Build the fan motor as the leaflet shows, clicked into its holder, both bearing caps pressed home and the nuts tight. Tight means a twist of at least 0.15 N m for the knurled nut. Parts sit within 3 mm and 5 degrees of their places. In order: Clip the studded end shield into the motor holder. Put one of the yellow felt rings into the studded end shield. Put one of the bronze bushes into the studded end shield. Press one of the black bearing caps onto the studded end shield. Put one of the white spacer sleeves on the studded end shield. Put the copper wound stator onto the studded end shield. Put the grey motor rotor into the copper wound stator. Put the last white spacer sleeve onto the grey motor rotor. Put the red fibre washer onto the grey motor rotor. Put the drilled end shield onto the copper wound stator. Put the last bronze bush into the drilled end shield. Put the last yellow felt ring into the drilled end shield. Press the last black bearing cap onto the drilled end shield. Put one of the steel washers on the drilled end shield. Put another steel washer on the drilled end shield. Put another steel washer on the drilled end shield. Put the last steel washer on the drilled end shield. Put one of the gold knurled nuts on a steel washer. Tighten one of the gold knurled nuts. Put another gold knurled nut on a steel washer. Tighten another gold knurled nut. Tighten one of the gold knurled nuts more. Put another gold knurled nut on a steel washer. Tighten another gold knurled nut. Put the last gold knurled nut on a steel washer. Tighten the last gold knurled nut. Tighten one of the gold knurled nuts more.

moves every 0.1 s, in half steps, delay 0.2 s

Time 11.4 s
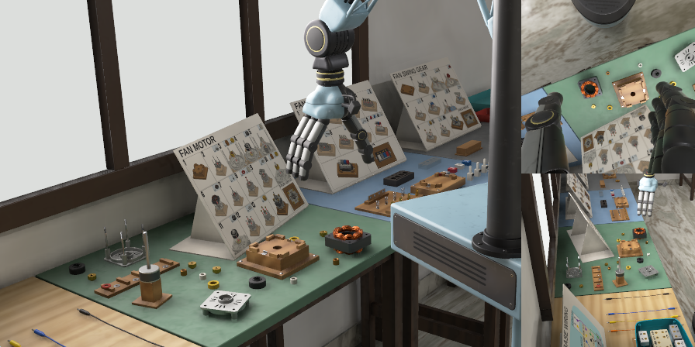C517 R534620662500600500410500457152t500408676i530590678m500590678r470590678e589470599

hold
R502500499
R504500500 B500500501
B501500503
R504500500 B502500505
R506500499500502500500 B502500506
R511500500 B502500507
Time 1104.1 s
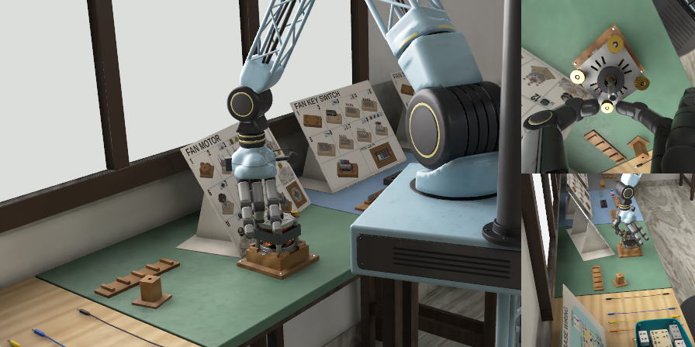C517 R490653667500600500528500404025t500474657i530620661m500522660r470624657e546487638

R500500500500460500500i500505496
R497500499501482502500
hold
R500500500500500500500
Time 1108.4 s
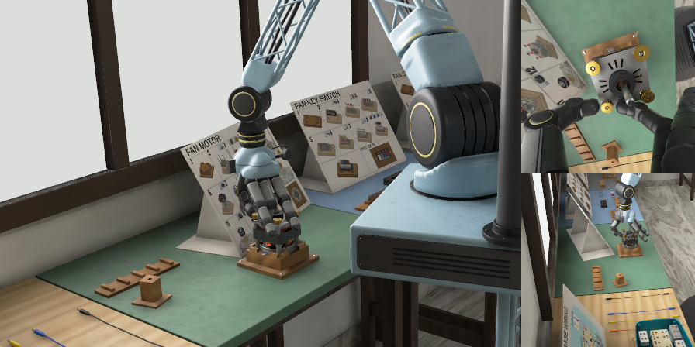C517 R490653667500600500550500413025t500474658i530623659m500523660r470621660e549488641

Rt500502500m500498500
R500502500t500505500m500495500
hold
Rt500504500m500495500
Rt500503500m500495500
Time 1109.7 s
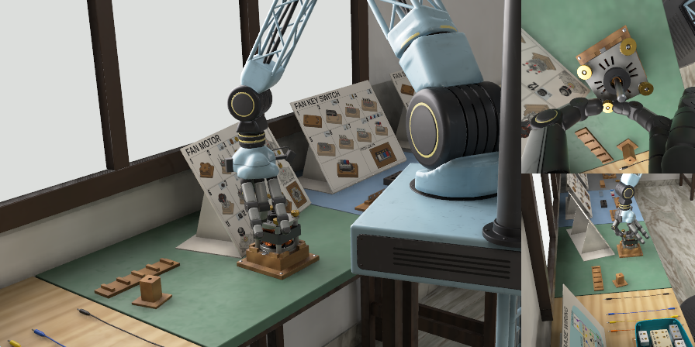C517 R490653667500600500517500401012t500480659i530623659m500516662r470621660e545486638

Rt500500499m500497498
R501504497500502500500t500503497i500499500m500490495r500502498
Rt500508495i500496503m500483492r500498501
Rt500511494i500493506m500481490r500495504
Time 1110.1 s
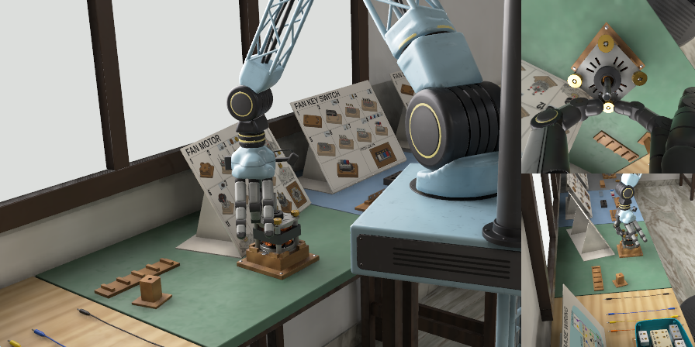C517 R490653667500600500499500400013t500480658i530622659m500516660r470620661e543486636

Ri500494505m500483492r500494505
R501506502t500505499i500501500m500493497r500501499
R499502503t500499502i500506495m500501501r500507494
Rt500496502i500508494m500504502r500509493
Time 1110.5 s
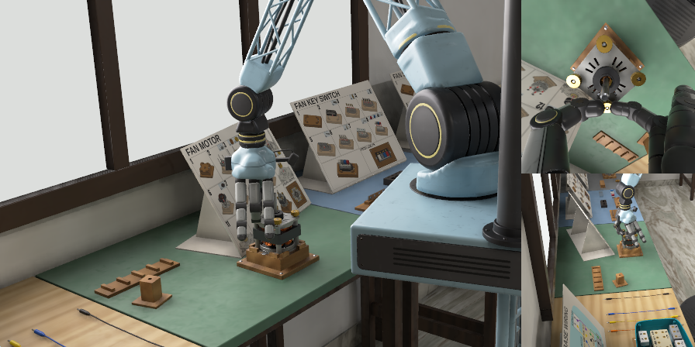C517 R490653667500600500499500400008t500483655i530614666m500514658r470613667e543486636

R498502501t500494501m500505501r500507494
Rt500494501i500505495m500504500r500505496
Ri500504496m500504500r500503497
R500498500500490500500t500498501r500502498
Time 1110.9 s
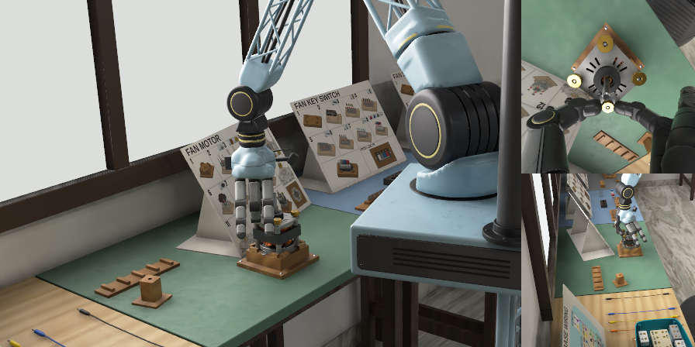C517 R490653667500600500499500400020t500477657i530621660m500520660r470622659e543486636

R500498500500462500500i500502498
R500500500500440500500r500504496
R500500500500432500500
R500500500500442500500i500501500
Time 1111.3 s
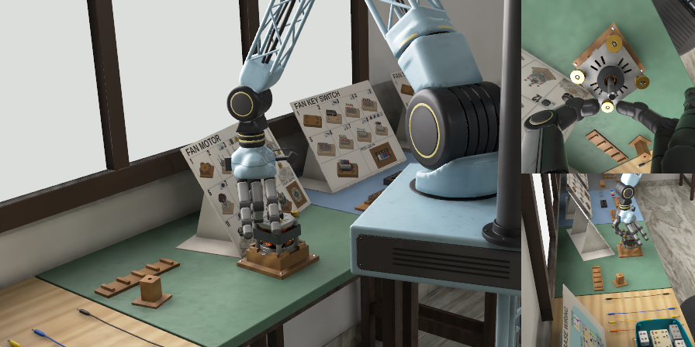C517 R490653667500600500524500403025t500475658i530624657m500523660r470621661e546487638

R502500499500468500500
hold
hold
hold
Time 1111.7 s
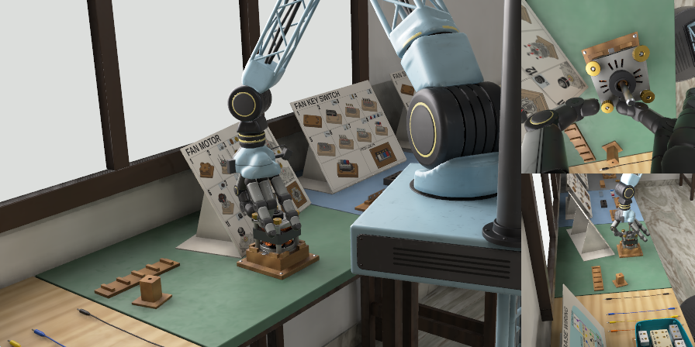C517 R490653667500600500550500413025t500475658i530625657m500523660r470621660e549488641

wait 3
Rt500503500m500498500r500504496
Rt500505500m500495500
R498500501t500505500
Rt500504500m500495500r500504496
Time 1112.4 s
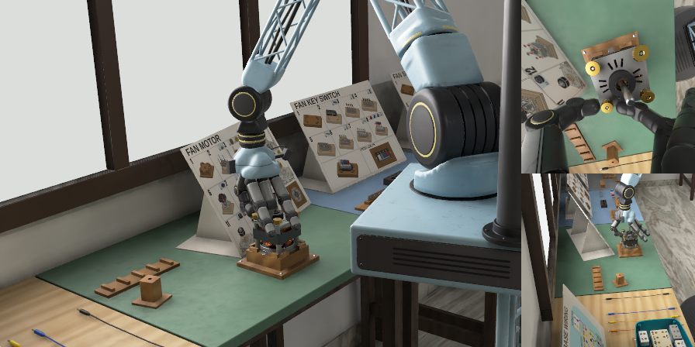C517 R490653667500600500549500413021t500477658i530625657m500521660r470621661e549488641

Rt500504500m500495500
R502502499m500495500
Rt500504500m500494500
Rt500505499
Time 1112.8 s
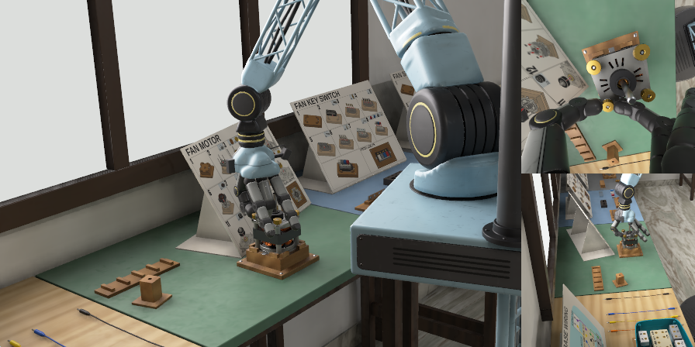C517 R490653667500600500549500413015t500479659i530625657m500518661r470620661e549488641

Rm500494499
Rt500505499m500493499
hold
hold
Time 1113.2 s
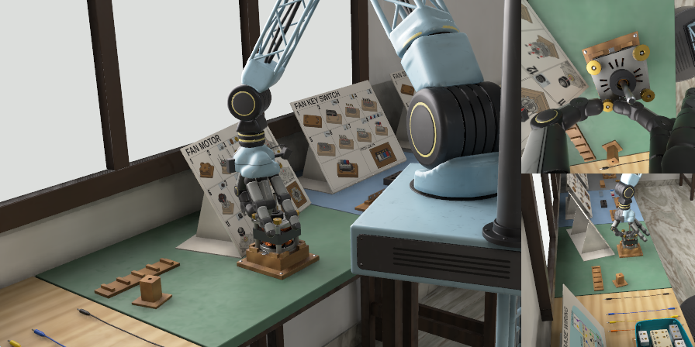C517 R490652667500600500550500413012t500481659i530625657m500516662r470620661e550488641

R502510499500516500500m500492498
R502510499500558500500t500504499m500497498
R502508499500580500500t500501499m500495497
R502506499500552500500t500505497i500497502m500489494r500502498
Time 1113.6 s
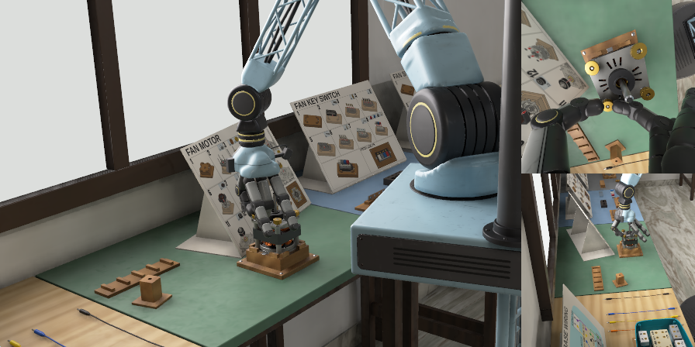C517 R490653667500600500533501406012t500481658i530625657m500516662r470620661e547487639

R502506499500518500500t500509495i500493506m500483491r500499501
Rt500511495i500493506m500482491r500495504
Ri500492506r500494505
Ri500492506r500493505
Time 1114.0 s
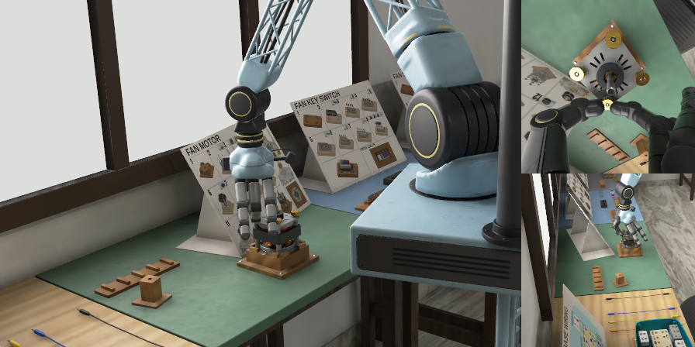C517 R489653667500600501510501401005t500483655i530619662m500512658r470617664e544486637

Rt500507498i500492506r500494504
R512504501498500501500t500505498i500496503m500488495r500499500
R512502501t500500501i500504497m500497499r500505496
R512500501t500493502i500511491m500508502r500515489
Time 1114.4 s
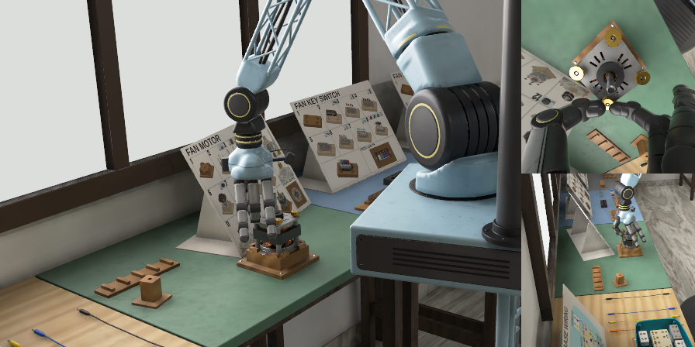C517 R488653667500600501510501401005t500484655i530610668m500512657r470606672e543486636

Rt500492502i500512490m500511502r500514489
Rt500493502i500509492
R507502501r500507494
R500500500500488500500r500507494
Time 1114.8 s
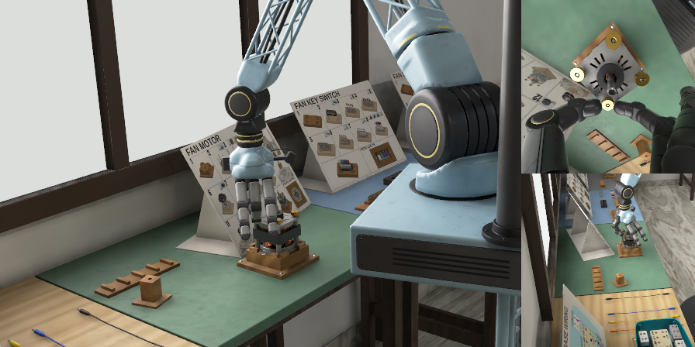C517 R490653667500600500510500401022t500476657i530622659m500521660r470618663e544486637

R497500499500466500500
R499500498500450500500
R500500500500444500500
R500498500500456500500
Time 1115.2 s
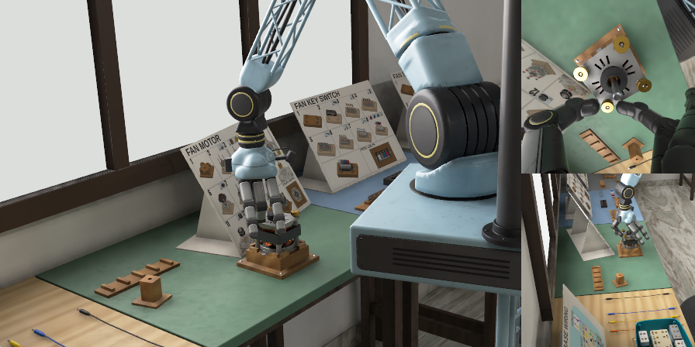C517 R490653667500600500531500405025t500474658i530624657m500523660r470624657e547487639

hold
R500500500
hold
R501500502
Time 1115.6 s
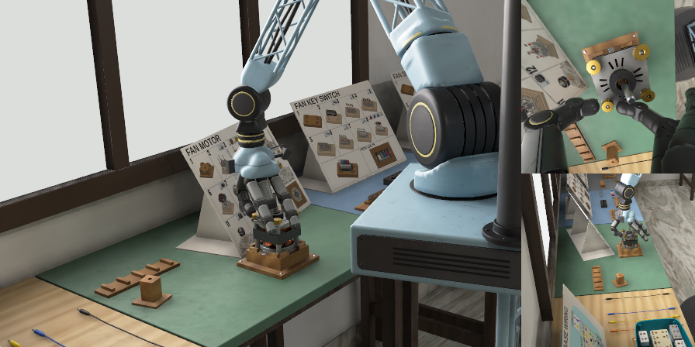C517 R490653667500600500549500413025t500474658i530624657m500523660r470625657e549488641

hold
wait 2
R502502499t500505500m500497500
Rt500506500m500495500
hold
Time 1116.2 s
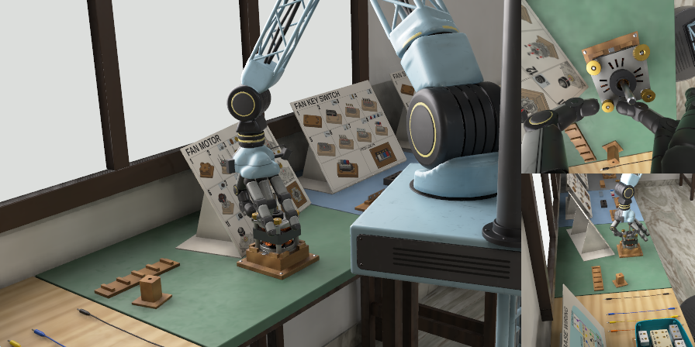C517 R490653667500600500549500413024t500475658i530624657m500522660r470625657e549488641

Rt500504500m500495500
Rm500495500
Rt500504500m500495500
R500504500m500495500
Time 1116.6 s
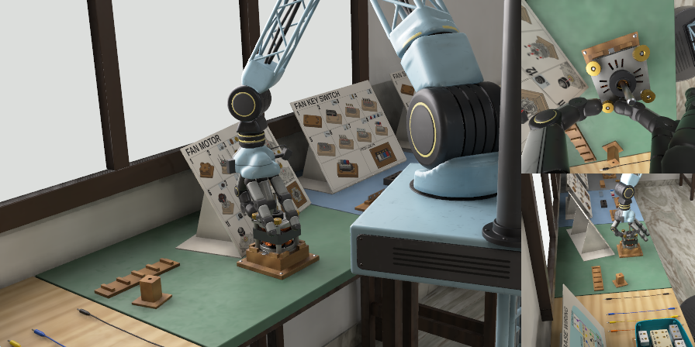C517 R490653667500600500549500413015t500479659i530624657m500518660r470625657e550488641

R500506500500506500500t500505499m500494499
R502506499500542500500t500505499m500494499
R502504499500578500500m500493499
R500504500500564500500t500505499
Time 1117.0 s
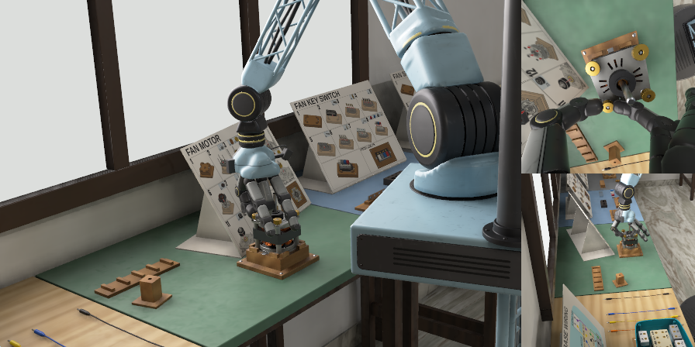C517 R490653667500600500537500407013t500480659i530624657m500517661r470625657e548488640

R500504500500526500500t500500499m500493499
Rm500497499
Rt500504497i500499502m500492495r500498502
R490504498t500509496i500496504m500487493r500493506
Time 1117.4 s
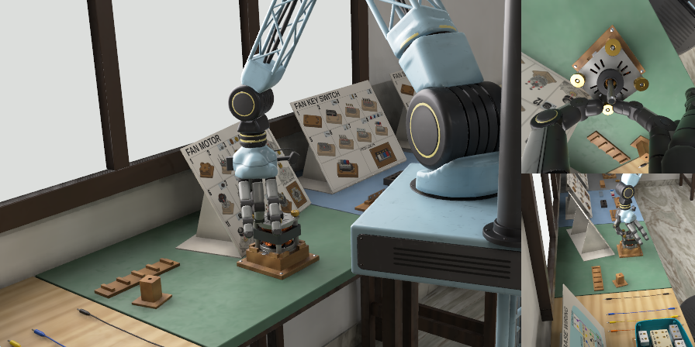C517 R491653667500600500509500400012t500480658i530624657m500515661r470625657e545486637

Rt500511494i500493506m500482490r500493506
R488502499t500509496m500485493
R484502499t500502499i500499501m500495497r500501500
R482500499t500493502i500504496m500509502r500505496
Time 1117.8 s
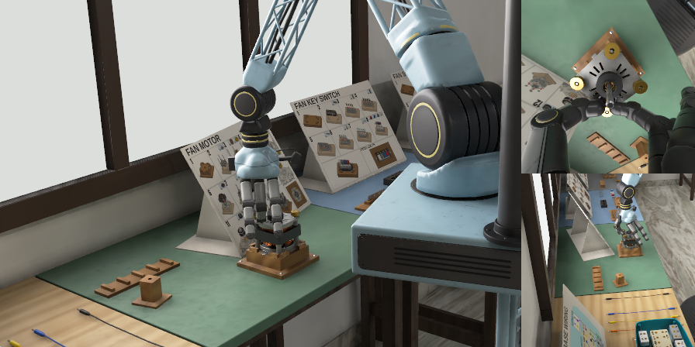C517 R492653667500600500509500400000t500485655i530619662m500508657r470618662e546486637

R481498498t500490504i500506495m500515504r500506495
Rt500492503m500513503
hold
R496500500499490498500
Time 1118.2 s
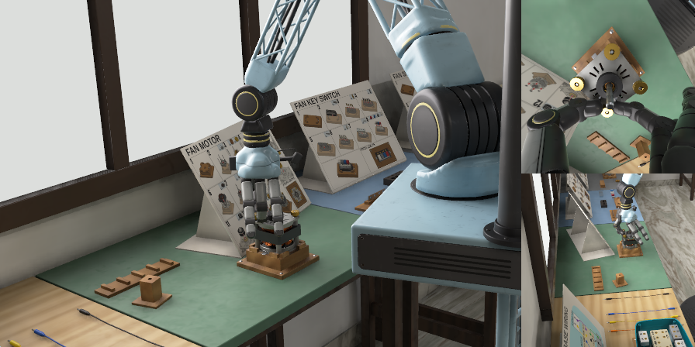C517 R490653667499600500510500400021t500477658i530624657m500521660r470624658e546486637

R503498503500470500500
R503500503500452500500
R500500500500446500500e515506513
R500500500500454500500e511504510
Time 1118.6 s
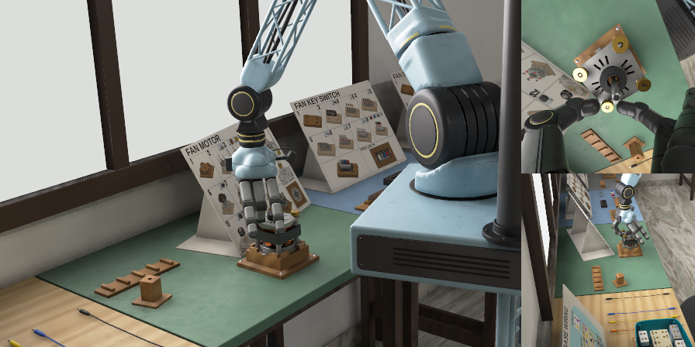C517 R490653667500600500530500404025t500475658i530625657m500523660r470624657e548487639

R500500500500474500500e507502506
R500500500e503502503
Re502500499
hold
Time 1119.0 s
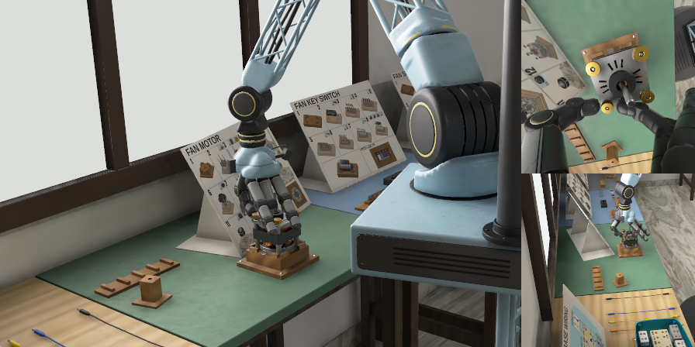C517 R490653667500600500550500413025t500475658i530625657m500524660r470624657e549488641

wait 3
R500500500t500504500m500497500
Rt500506500m500495500
R500502500m500495500
Rt500504500m500495500
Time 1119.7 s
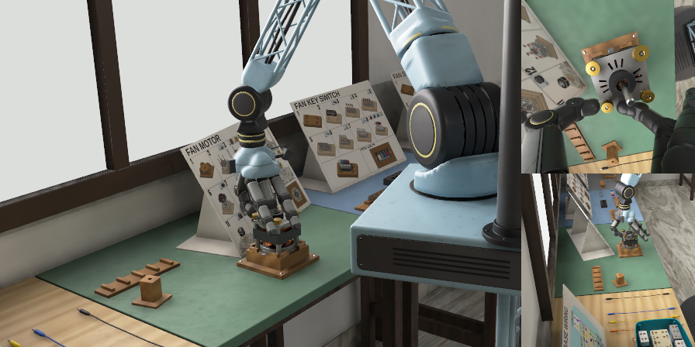C517 R490653667500600500549500413022t500477658i530625657m500522660r470624657e549488641

Rm500495500
Rt500503500m500495500
Rt500504499m500494499
Rt500505499m500494499
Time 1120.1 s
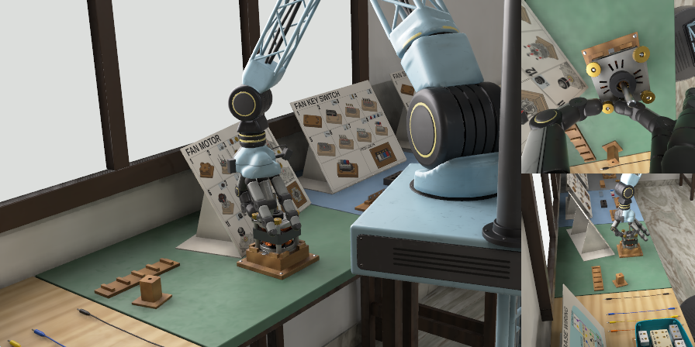C517 R490653667500600500549500413015t500479659i530625657m500518661r470624657e550488641

R497502497m500494499
Rt500505499
Rm500494499
R493506494m500494499
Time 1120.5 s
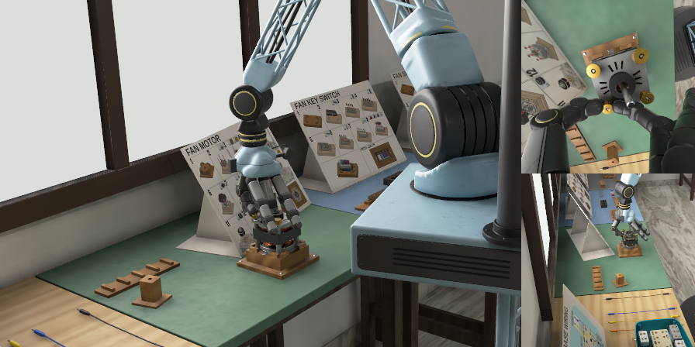C517 R491653668500600500549500413012t500481659i530625657m500516661r470624657e550488641

R492508493502510499500t500504499m500494499
R490508493502532499500t500504500m500493499
R490506493500542500500
R490504493500528500500t500500499m500497498
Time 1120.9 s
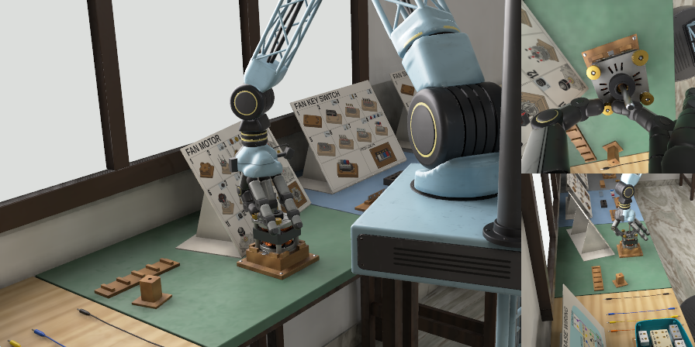C517 R491653668500600500544500410010t500482658i530625657m500515661r470624657e549487640

R489504494t500505497i500496503m500491495r500498502
Rt500509495i500493506m500485491r500494505
Rt500511494i500493506m500482490r500491507
Ri500492506m500485492r500492506
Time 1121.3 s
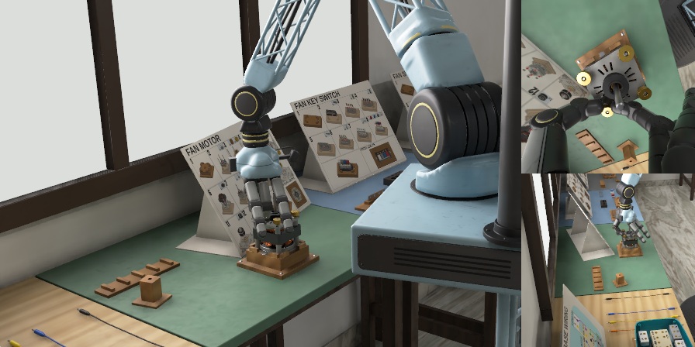C517 R492653668500600500528500404007t500482657i530622659m500512660r470623658e548487639

Rt500507497i500493505m500490495r500493505
Rt500503500i500497502m500496498r500498502
R475498487t500496502i500505496m500508502r500505497
R476502480t500491503i500510492m500518505r500510492
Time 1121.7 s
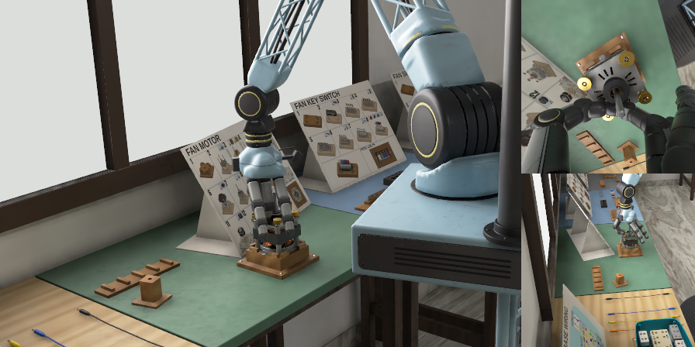C517 R493653669499600499528500404000t500486654i530613666m500502655r470613666e549487640

Rt500491503i500510492m500520506r500507494
Rm500517505
R482498495r500505496
R501500502501482497500m500502500
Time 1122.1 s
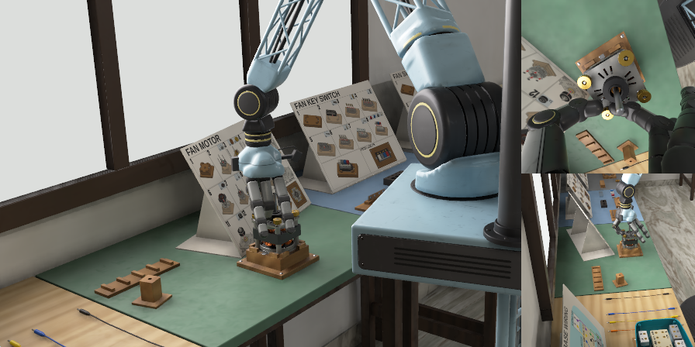C517 R491653667499600499529500404019t500477657i530623658m500519659r470620661e547487639

R507500506502460499500
R503500503500462500500
R500498500500482500500
R500500500
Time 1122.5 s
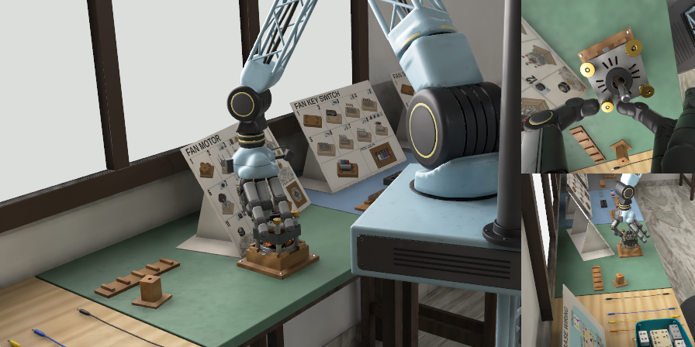C517 R490653667500600500546500411026t500474658i530624657m500523660r470624658e549488641

hold
R497500499
hold
hold
